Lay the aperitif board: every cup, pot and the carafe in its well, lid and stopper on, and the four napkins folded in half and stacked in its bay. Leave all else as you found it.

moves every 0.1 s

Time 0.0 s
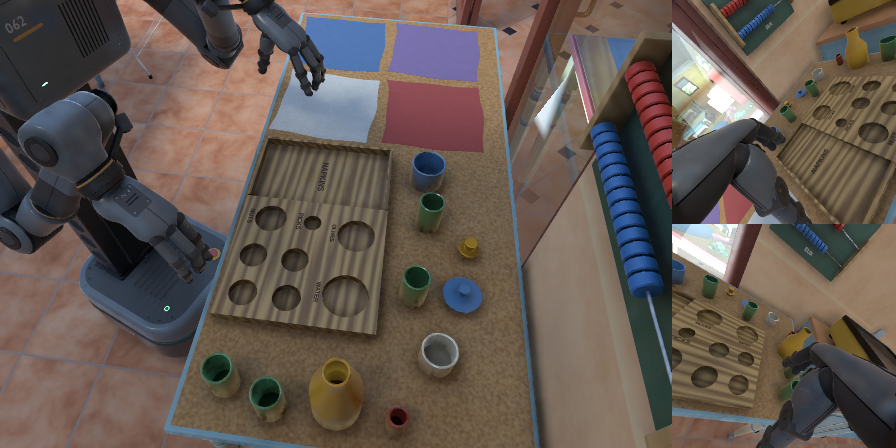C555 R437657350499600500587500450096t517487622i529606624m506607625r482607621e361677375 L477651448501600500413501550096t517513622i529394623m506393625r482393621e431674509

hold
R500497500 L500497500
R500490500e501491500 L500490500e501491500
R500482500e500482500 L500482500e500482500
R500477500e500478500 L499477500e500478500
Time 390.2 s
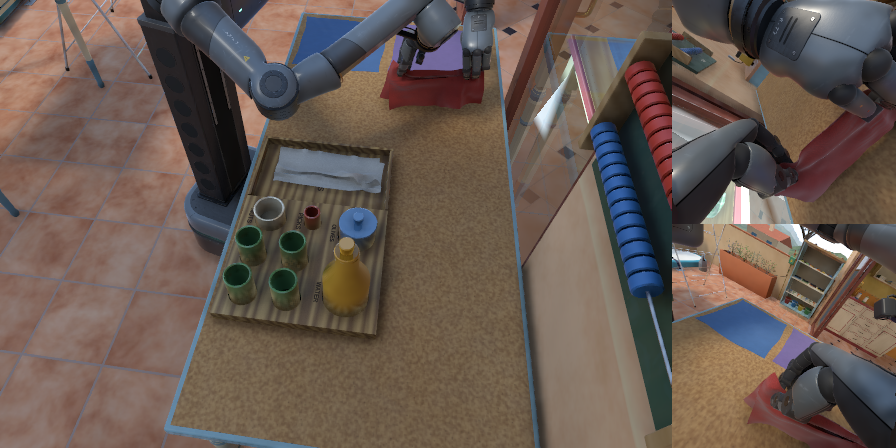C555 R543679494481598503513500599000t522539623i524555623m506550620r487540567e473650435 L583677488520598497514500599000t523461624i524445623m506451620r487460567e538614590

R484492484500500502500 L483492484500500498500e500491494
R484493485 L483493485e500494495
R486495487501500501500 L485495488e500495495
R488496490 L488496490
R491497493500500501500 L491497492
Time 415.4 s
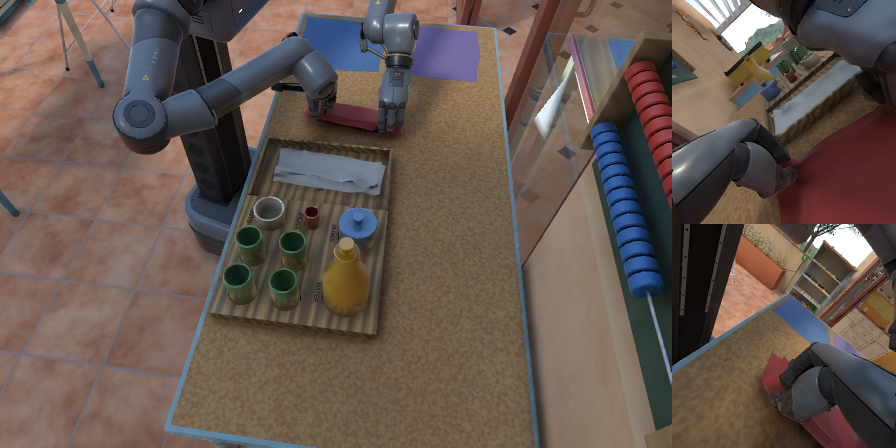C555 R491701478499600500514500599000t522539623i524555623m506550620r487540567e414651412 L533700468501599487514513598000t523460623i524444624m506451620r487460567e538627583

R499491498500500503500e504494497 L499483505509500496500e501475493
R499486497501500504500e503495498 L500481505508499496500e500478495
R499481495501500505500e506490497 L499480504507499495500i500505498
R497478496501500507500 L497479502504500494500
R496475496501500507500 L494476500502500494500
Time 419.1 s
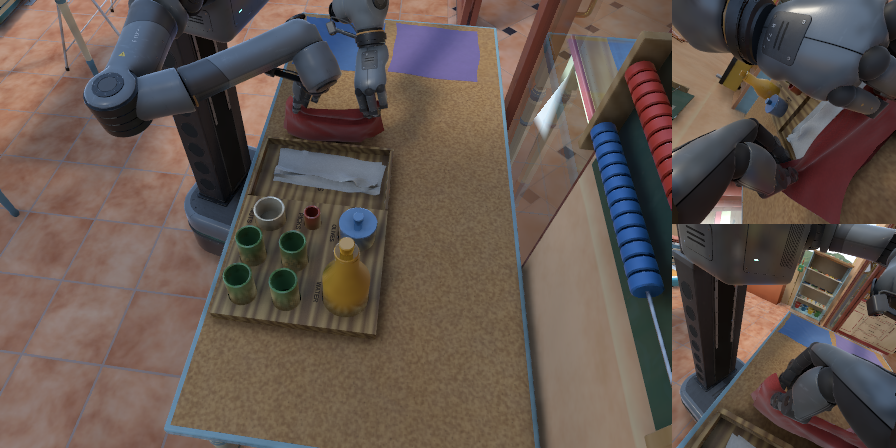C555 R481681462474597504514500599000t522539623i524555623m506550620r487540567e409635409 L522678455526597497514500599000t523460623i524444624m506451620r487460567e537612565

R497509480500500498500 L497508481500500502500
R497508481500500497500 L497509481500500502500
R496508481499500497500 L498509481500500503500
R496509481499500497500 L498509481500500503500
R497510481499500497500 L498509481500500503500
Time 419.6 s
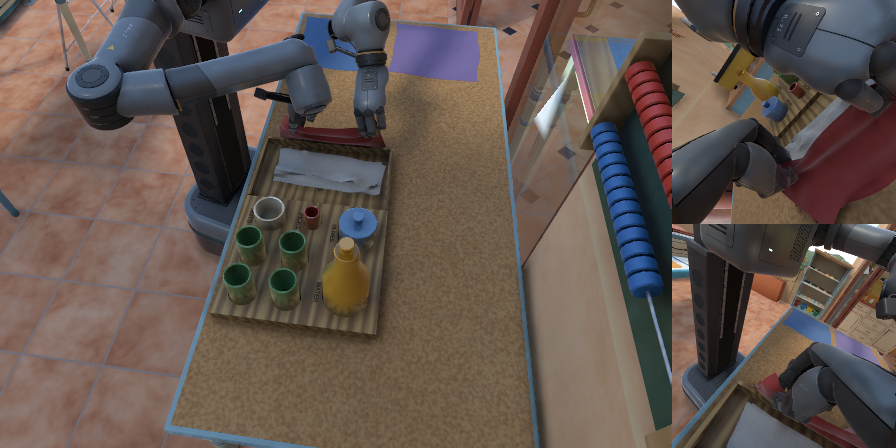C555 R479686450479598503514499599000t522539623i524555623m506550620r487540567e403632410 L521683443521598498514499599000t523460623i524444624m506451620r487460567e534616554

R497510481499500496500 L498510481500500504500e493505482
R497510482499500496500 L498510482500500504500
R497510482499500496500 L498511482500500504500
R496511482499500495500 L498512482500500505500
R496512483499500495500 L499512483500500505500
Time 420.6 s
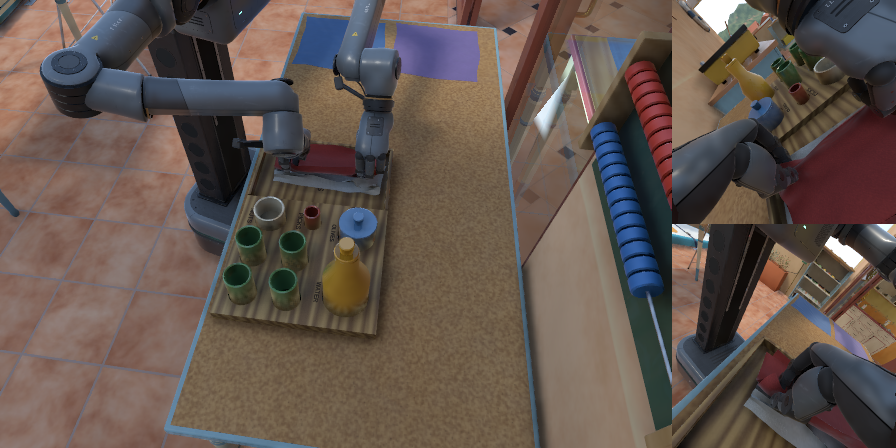C555 R476698432497600501514499599000t522539623i524555623m506550620r487540567e393628412 L518696425503600500514499599000t523460623i524444624m506451619r487460567e524627536

R499504496 L501504496500500502500
L500503499500500501500
hold
R500500500
L500499500
R500500500500500499500
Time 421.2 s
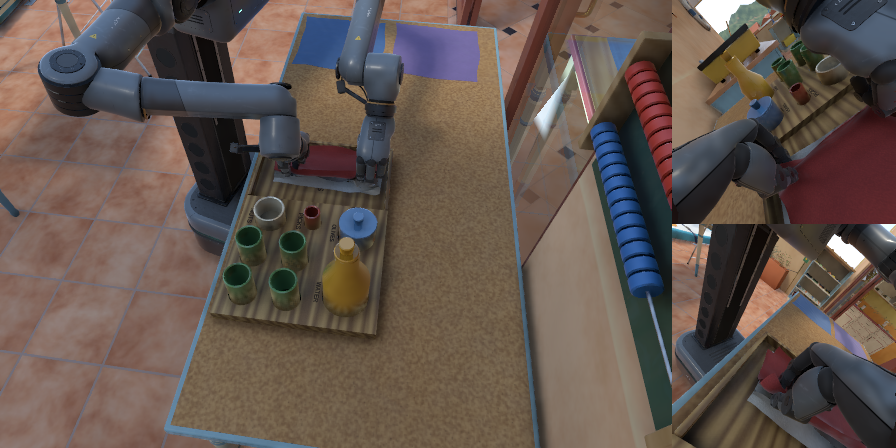C555 R476699430499600500514500599000t521539623i524555623m506550620r487540567e393628412 L519697424500600500514500599000t523460623i524444624m506451619r487460567e523628535

hold
hold
R500500500501500500500
R500500499502500500500 L501500499
R500500498504500500500 L501500499501500500500
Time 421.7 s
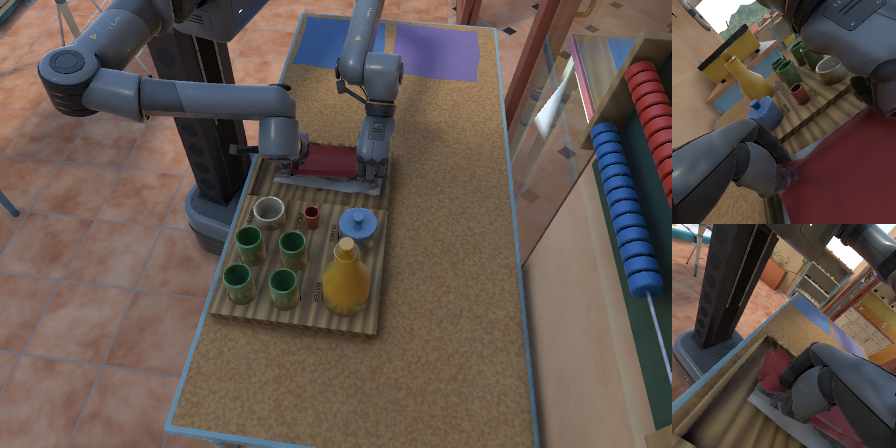C555 R476699430500600502514498599000t521539623i524555623m506550620r487540567e392628413 L519697424500600500514500599000t523460623i524444624m506451619r487460567e523628535

R500501497505500499500 L500500499502500500500
R500501496506500499500 L499499498
R499501496507500499500 L499499498501500500500
R500501496507500499500 L500500498502500500500
R500501496506500499500 L500500498502500500500
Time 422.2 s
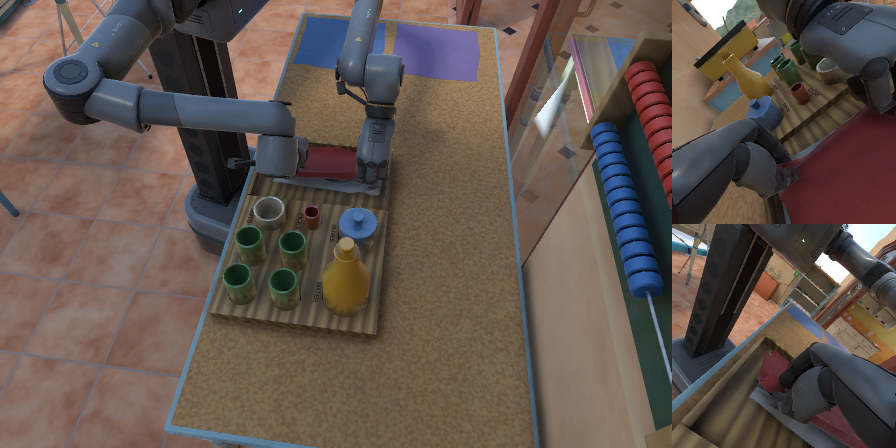C555 R476700429502599512514488598000t521539623i524555623m506550620r487540567e393633413 L519697423500600503514497599000t523460623i524444624m506451619r487460567e521628532

R500501496506500499500 L500500498502500499500
R499501496506500499500 L500500498502500499500
R499501496506500499500 L500500498
R500501497507500499500 L500499498501500500500
R500501497506500500500 L500499499502500500500
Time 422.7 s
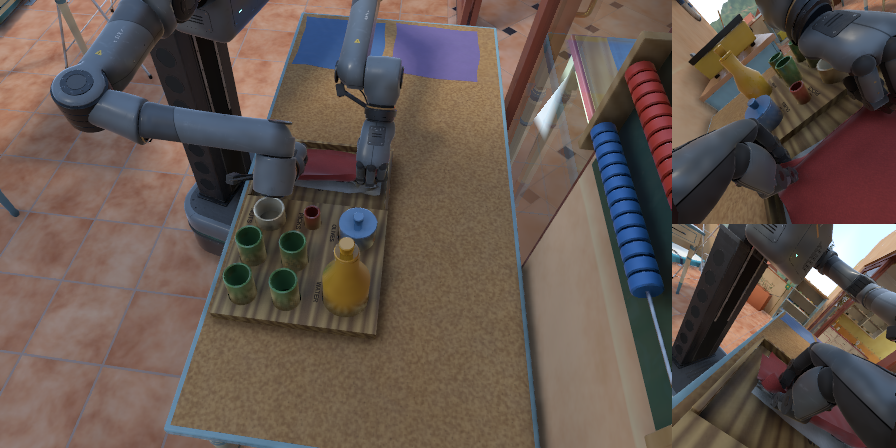C555 R476700427504597525513474596000t521539623i524555623m506550620r487540567e393638413 L519697422501600507514493599000t523460623i524444624m506451619r487460567e518628530

R500501497504500500500 L500500499
R500500498503500499500 L500500499
R500500499
R499500500501500500500
hold
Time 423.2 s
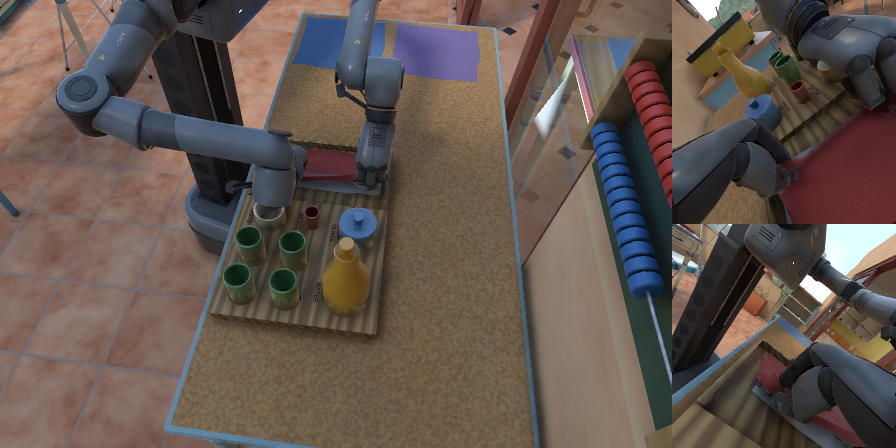C555 R476700426505595530513469594000t521539623i524555623m506550620r487540567e394640414 L519697422501600508514492599000t523460623i524444624m506451619r487460567e517628529

R500500500
hold
Li500497500m500494503
L500499500501499500500m500496501
Li500497500m500496501
L500500500500500500500i500497500m500496500
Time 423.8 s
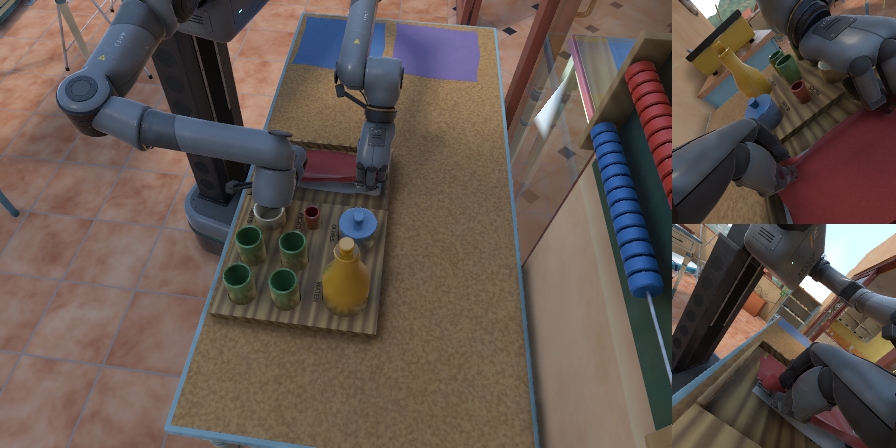C555 R476700426505595531513469594000t521539623i524555623m506550620r487540567e394640414 L519697421501600509513491599000t523458622i525440624m506446621r487460567e517628528

Li500497500m500495501
Li500497500m500495501
Li500497500m500495502
Li500497500m500495502
Li500497500m500495501
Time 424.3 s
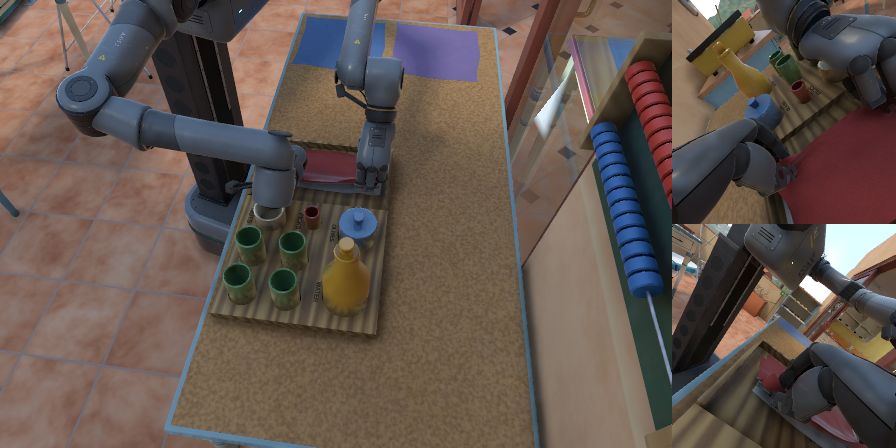C555 R476700426505595531513469594000t521539623i524555623m506550620r487540567e394640414 L519697422501600509514491599003t523457622i525436624m506438623r487460567e517628529

Li500496500m500495501
Li500496500m500495500
Li500496500m500495501
Li500495500m500495500
Li500496500m500495501
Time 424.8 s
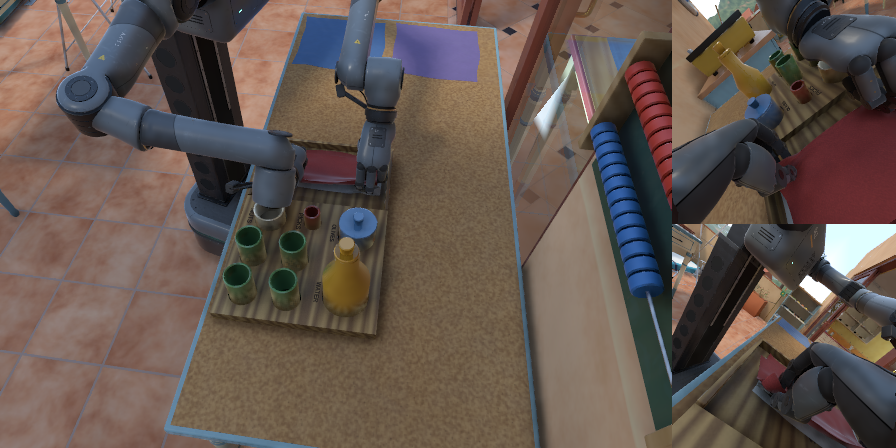C555 R476700426505595531513469594000t521539623i524555623m506550620r487540567e394640414 L519697422501600509514491599011t523457622i526429624m506430624r487460567e517628529

Li500497500m500496500
Rt498493500
Rt498492500 Lm500499500
Rt498491501i500495499
Rt498489501i500497499
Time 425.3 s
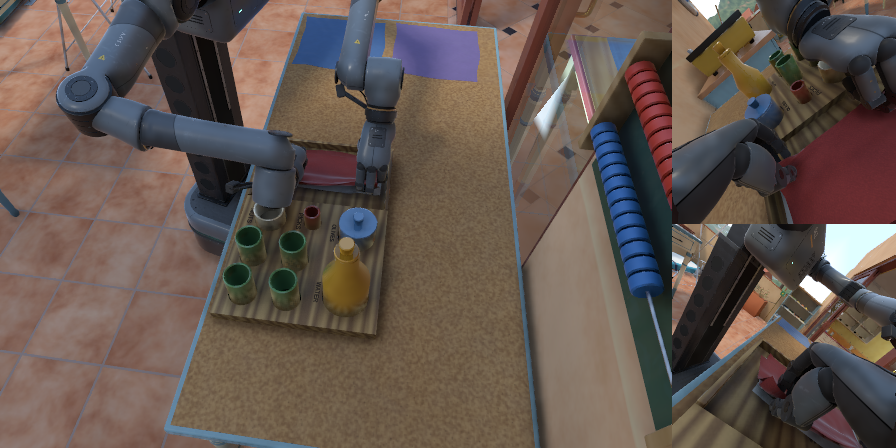C555 R476700426505595531513469594003t519530624i524550621m506549620r487540567e394640414 L519697422501600509514491599013t523457622i526427624m506427624r487460567e517628529

Rt498489501
Rt498491500
Rt499494500
Rt498490500
Rt498488500
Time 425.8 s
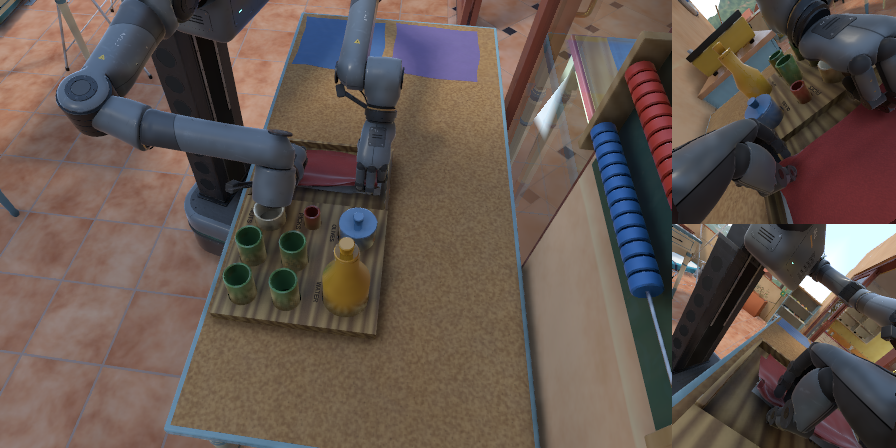C555 R476700426505595531513469594013t517519624i524548620m506549620r487540567e394640414 L519697422501600508514491599013t523457622i526427624m506427624r487460567e517628529

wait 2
Rt499496500
Rt500500501
Rt501503501 L500500499
R500500499t501505501 L500500497499500500500
R500499500499500501500 L499500494497500500500
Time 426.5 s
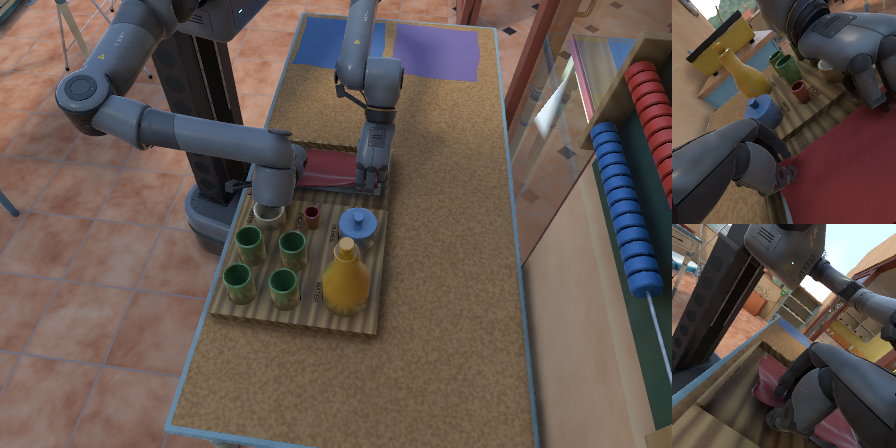C555 R476700426505595530513469594014t517519625i524548620m506549620r487540567e394640414 L519697421501600508514492599013t523457622i526427624m506427624r487460567e517628528

R500495500497500501500 L499500491495500501500
R500490500496499501500t500499499 L499497491494500501500
R501485501494499501500 L499491493
R503482502492500501500 L500486495498500500500
R504481503493500501500e498480498 L502481498
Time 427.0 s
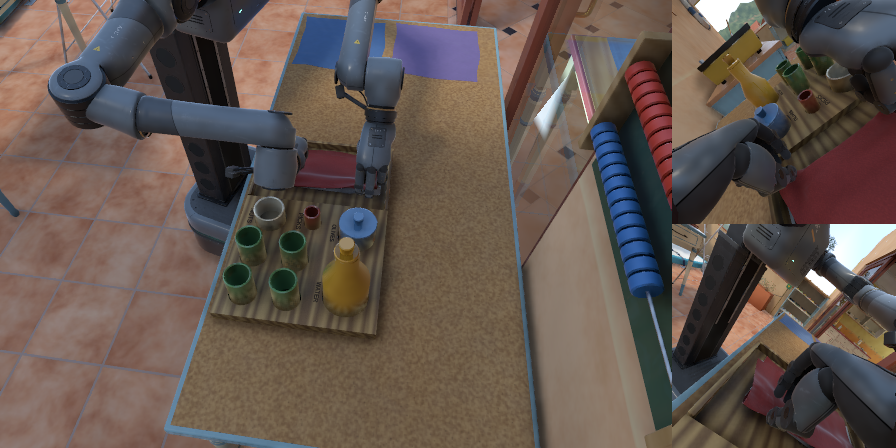C555 R477694426503598521513479597013t518520624i524548620m506549620r487540567e393634413 L518693416500600501514499599013t523457622i526427624m506427624r487460567e516629528

R505480504494500501500e500482498 L504479502
R508480505495500501500e502487498 L506479505
R509481505496500500500e504490498 L507481507
R508484504497500500500e504491498 L508484507
R506488504 L505488505
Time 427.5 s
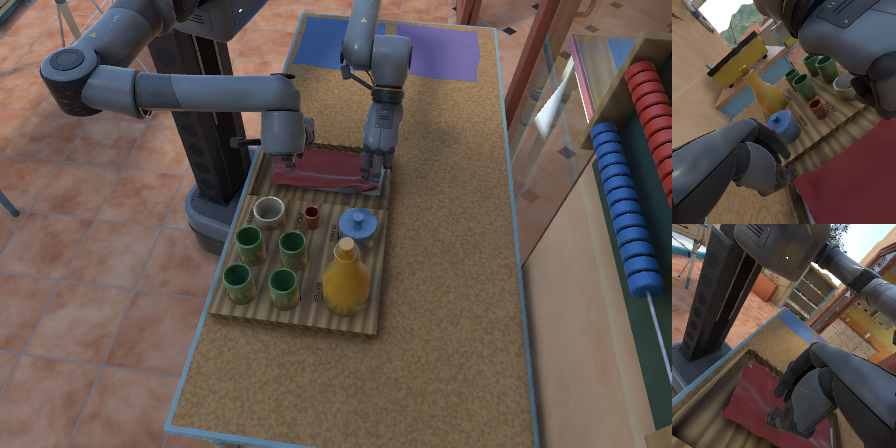C555 R480685427502599512513488598013t517519624i524548620m506549620r487540567e395627412 L521684419500600500514500599013t523457622i526427624m506427624r487460567e520623531

R504491502499500500500 L503491503
R502495501 L502496502
L501498501
hold
hold
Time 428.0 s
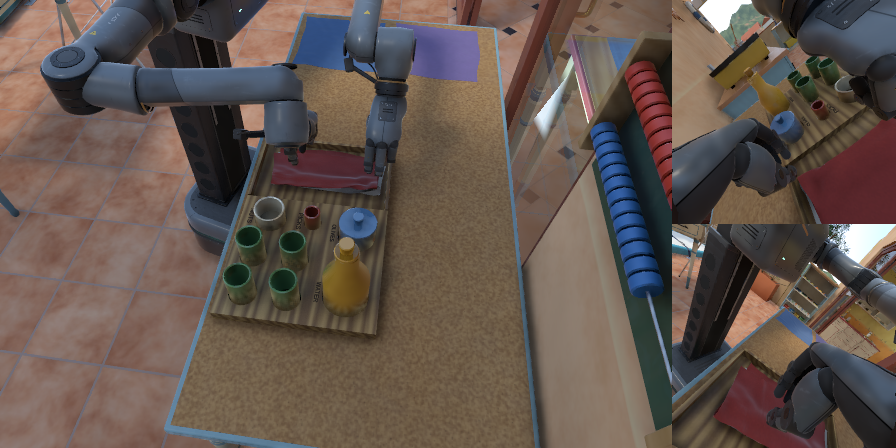C555 R482681428501599511513489599013t517519624i524548620m506549620r487540567e396626411 L522680420500600500514500599013t523457622i526427624m506427624r487460567e521622532

R502500503t499510500i501510504m500510504 L502500503t497509501i499506500m500506500
R504499507t499504500i502522505m500521505 L505500507t493522501i500501500m500501500
R507499512499500500500t500496500i502524503m500524504 L509499512t494526501i501494500m500494500
R511499517t500487499i502521500m500522501 L512498517t497525500i501486500m500486500e512494515
R515498523t500484500i502519500m500519500 L516498523t499521500i502483500m500483500
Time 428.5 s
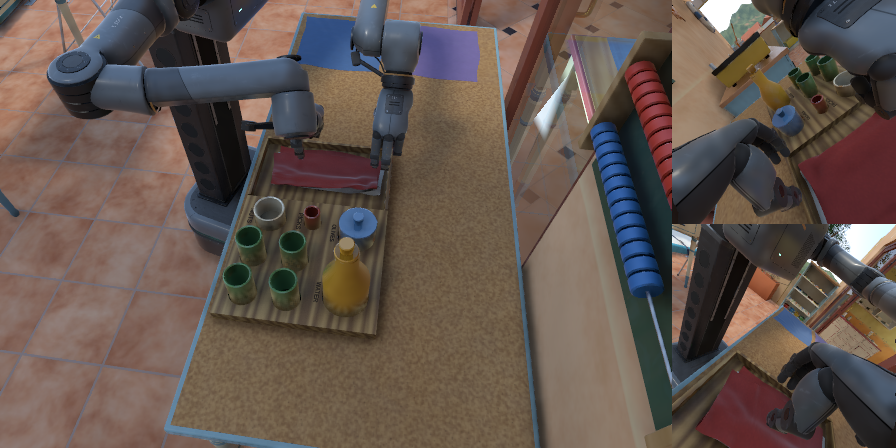C555 R485681434501600510513490599045t517516624i526577624m506578625r487540567e398627411 L527680426500600500514500599050t517486624i527419625m506419625r487460567e525621537

R518497528499500500500t500483500i502518500m500518500 L519498527t500519500i502483500m500483500
R521498533t500486500i501514500m500514500 L523497532t500512500
R524497537499500500500 L526496536
R525497540499500500500 L527497539e516498536
R525497540498500500500 L527497539e513497535
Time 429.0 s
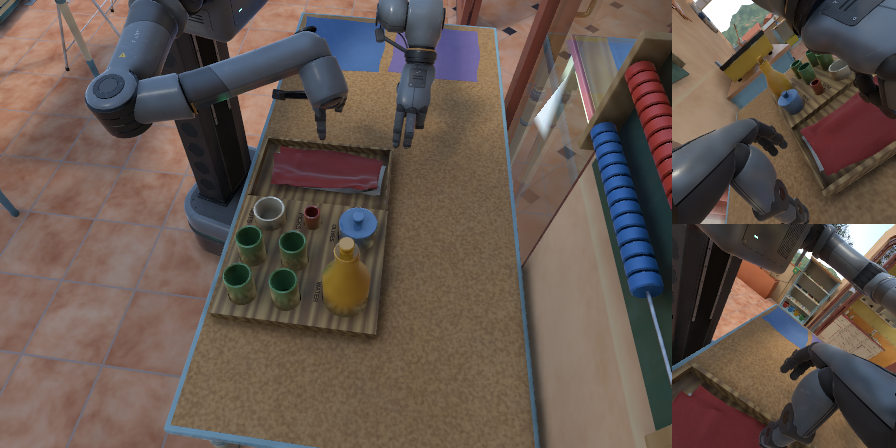C555 R498680453500600507513493599078t517499624i528594625m506595625r487540567e410636409 L540678444501600500514500599079t517501624i528406625m506405625r487460567e534620555

R525497540 L527497539500500501500e510497536
R525497540499501499500e535515502 L527497539e508498535
R525498540499501499500e537513504 L527498539e506499533
R525499540e538513507 L527499539e504500532
R524502541499500499500 L526502540500501500500e502502533
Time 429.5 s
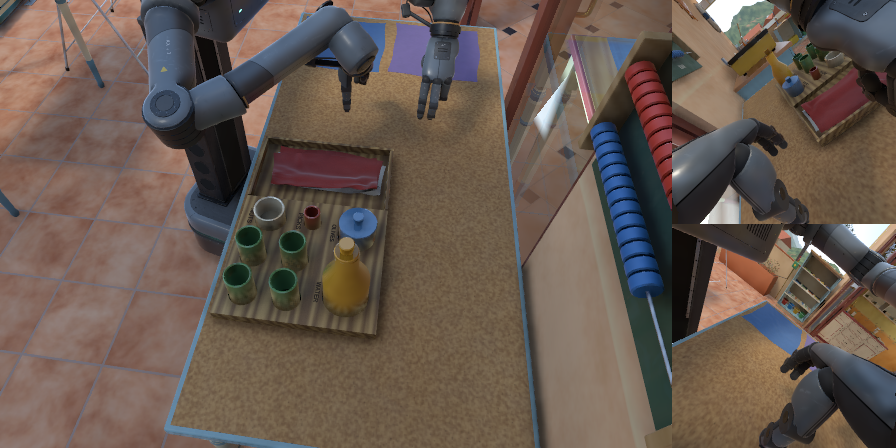C555 R512679475500600505514495599079t517499624i528594625m506595625r487540567e430645410 L555677466500600499514501599079t517501624i528406625m506405625r487460567e538619574

R524503541 L525503540e501502531
R523504541500501500500 L525505540e500504529
R522505540500501500500 L524505540e499504528
R522506540499501499500 L524506541501501501500e498503526
R522506540 L524506541e496504524
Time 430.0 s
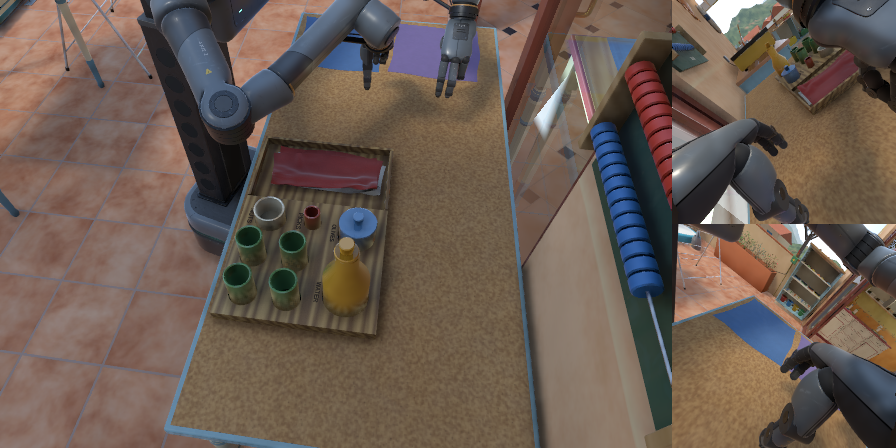C555 R524682497500600503515497599079t517499624i528594625m506595625r487540567e452651419 L569680488500600499516501599079t517501624i528406625m506405625r487460567e538621590

R522506540500501499500 L524506540500501500500e496502524
R522506540500501500500 L524507540
R522506540500501500500 L524506540500501500500
R522506540499502499500 L524506540
R522506539 L524506541500501500500
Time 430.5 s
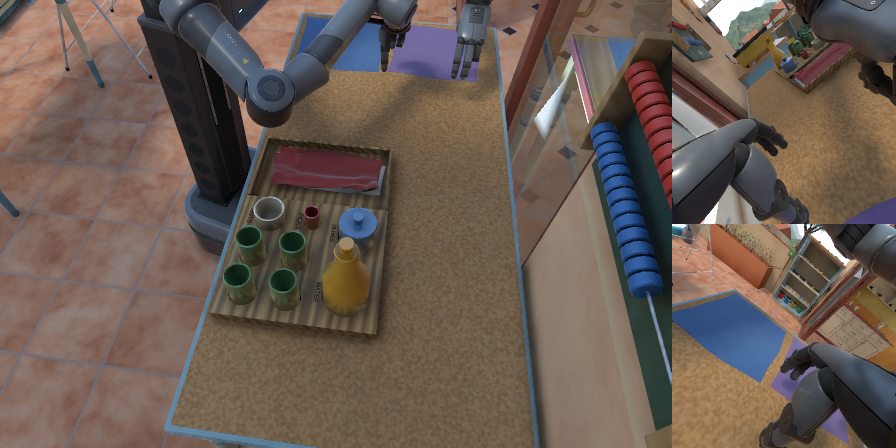C555 R535685517499600502517498599079t517499624i528594625m506595625r487540567e470653433 L581683507500600498517502599079t517501624i528405625m506405625r487460567e535623602

R522506539 L524506541e496501512
R522506539500501499500 L524506540
R522507539 L524506540500501500500
R522508539500501500500 L522508540
R521509539500501500500 L521509539
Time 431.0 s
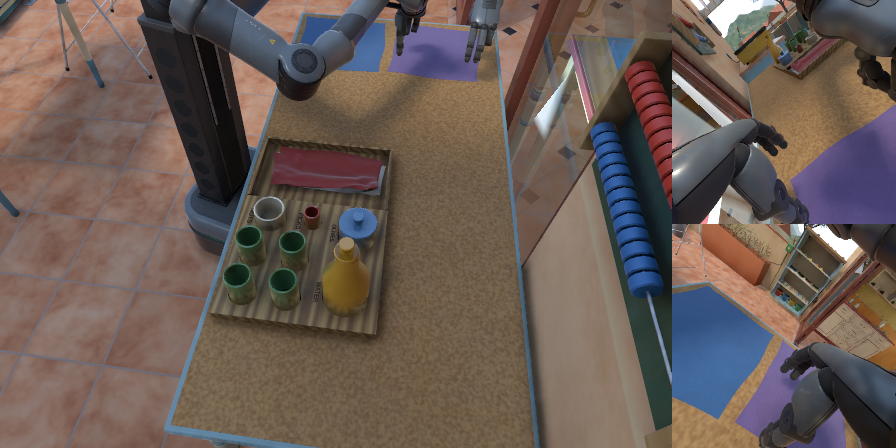C555 R547688539499600501518499598079t517499624i528594625m506595625r487540567e484652452 L594687529500600498519502598079t517501624i528405625m506405625r487460567e533625608

R517511536500501499500 L517510536
R513512531 L512512532e499504503
R509513526 L508513528e499502503
R506514522 L506512523
R504512517 L504511518
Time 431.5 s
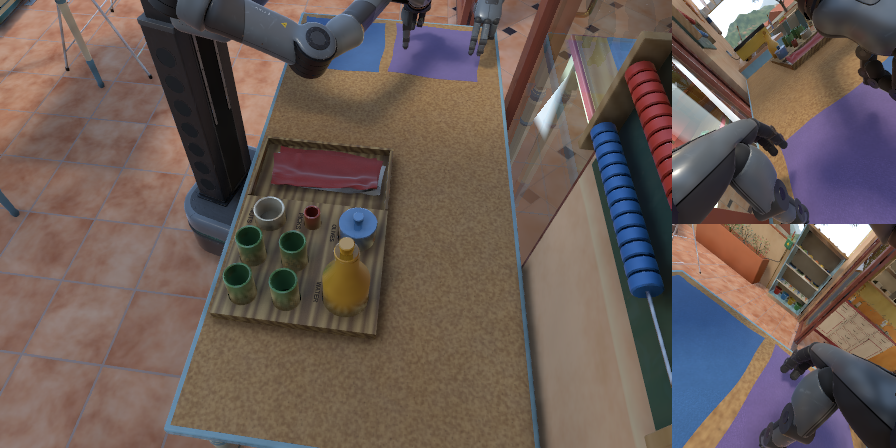C555 R554695556499600500519500598079t517499624i528594625m506595625r487540567e489651469 L601693546500600498519502598079t517501624i528405625m506405625r487460567e532628610

R503510513 L502510514
R502507509 L501507510500501500500
R501504506 L501504506
hold
hold
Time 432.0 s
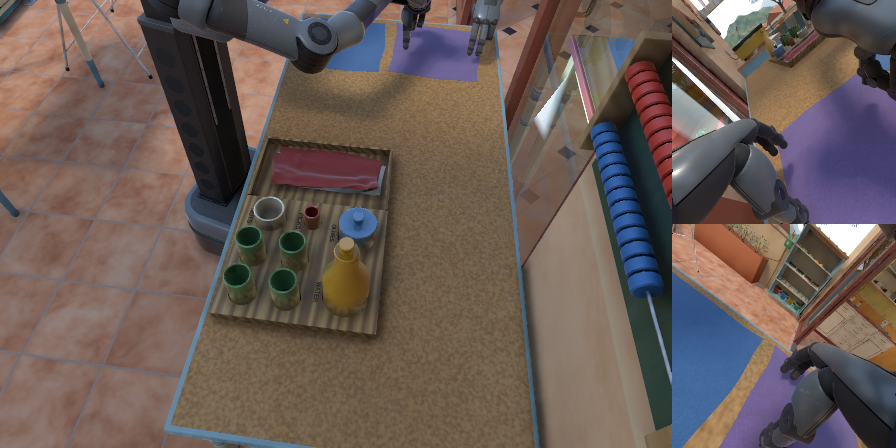C555 R555698561500600501519499598079t517499624i528594625m506595625r487540567e490651474 L602697551500600498519502598079t517501624i528405625m506405625r487460567e532630610

hold
hold
R500502500500501500500 L499501500500499500500
R500503500500503500500 L499503500500497500500
R499505500500504500500 L500507500501496500500
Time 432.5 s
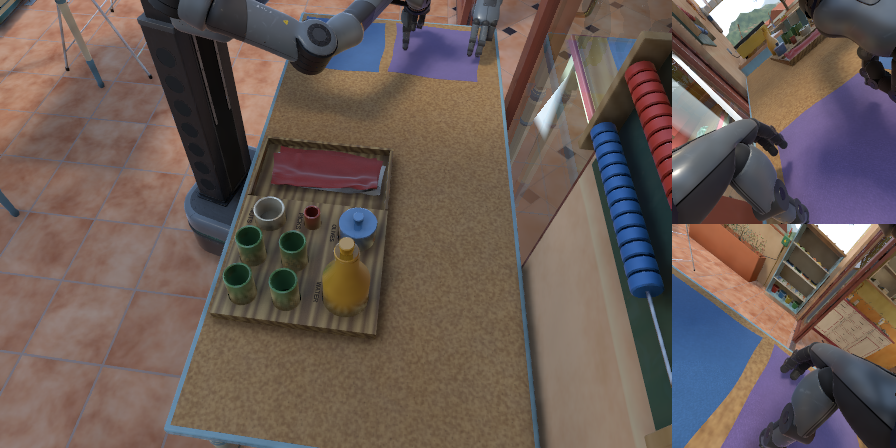C555 R555699561499600501521499598079t517499624i528594625m506595625r487540567e489652474 L602698551500600498517502598079t517501624i528405625m506405625r487460567e531630611

R499508500500505500500 L500509500501495500500
R499509500500505500500 L499509500501494500500
R499507500500505499500 L499507501501495500500
R499504500500504499500 L500505500500497500500
R500503499 L500504499500498500500
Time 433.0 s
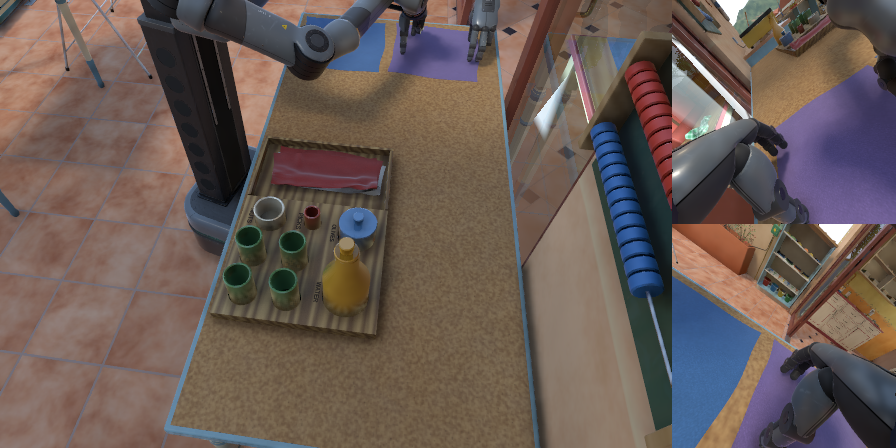C555 R554702561500600501530499596079t517499624i528594625m506595625r487540567e488654472 L602702551500600499509501600079t517501624i528405625m506405625r487460567e531631612

R500505499500501500500 L499505499
R500506500e501499499 L499506500
R500506500 L500505500
R500504500 L500504500
R500503500 L500503500
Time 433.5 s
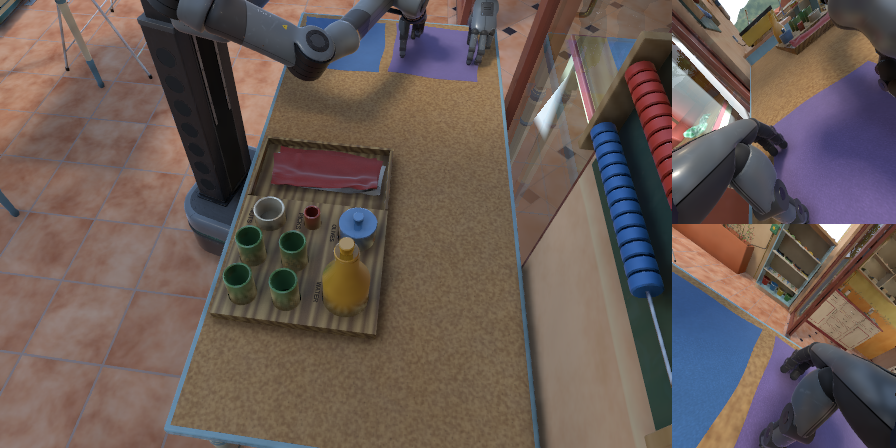C555 R555705561500600501531499595079t517499624i528594625m506594624r487540567e488654472 L602704551500600499508501600079t517501624i528405625m506406624r487460567e531632612

R500502500
R500503500 L500503500
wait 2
Lt501492500i499507500m500508500
Lt501489500i499510500m500510500
Li499509500
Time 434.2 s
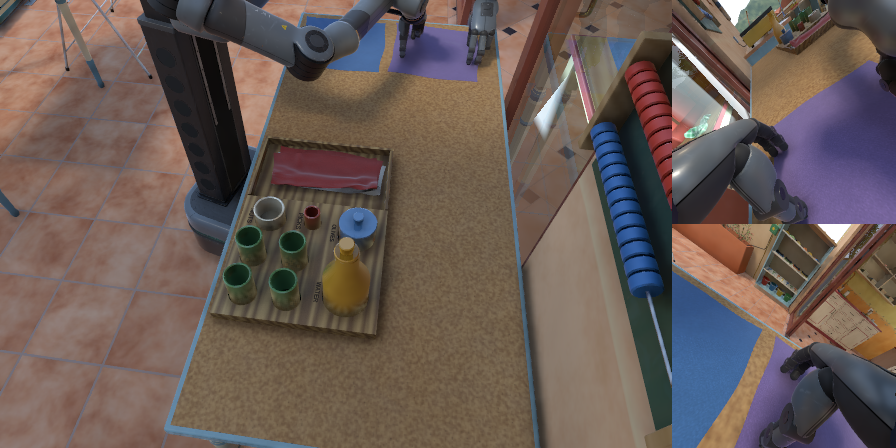C555 R555705561501600501531499595079t517499624i528594625m506594624r487540567e488655472 L601705551500600499508501600072t517497624i528410625m506408624r487460567e531632612

hold
Rm500501501
hold
hold
hold
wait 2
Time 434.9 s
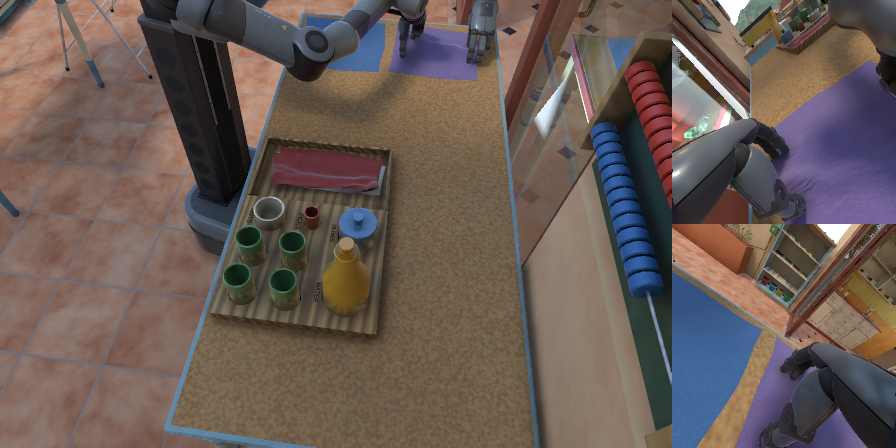C555 R555705561501600501531498595079t517499624i528594625m506594625r487540567e488655472 L601705550500600499508501600061t518492623i527416625m506412624r487460567e531632612

Rt501502500i500497500m500497500
Rt502511500i499490500m500489500
hold
hold
R500503499
hold
